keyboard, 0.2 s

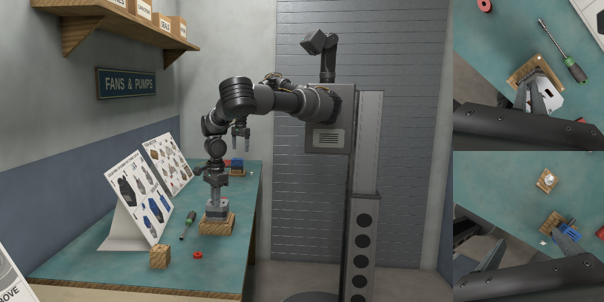R 79 358 1982, 0 100 0, -63 -1 77, 94. L -40 428 1246, 0 100 0, -50 0 87, 9. Base. Camera 1344, 0 19 98, 100 0 0

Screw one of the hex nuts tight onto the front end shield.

L> z14
